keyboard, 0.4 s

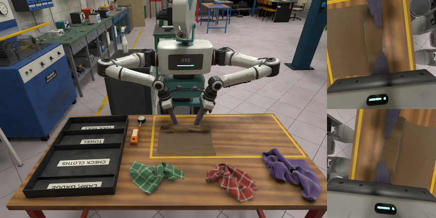R 52 679 940, 31 95 1, -1 1 -100, 0. L 173 683 932, -31 95 1, 1 -1 100, 0. Base. Camera 1535, -1 53 85, 100 2 0

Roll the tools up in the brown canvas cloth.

R> s12 L> a1 s13
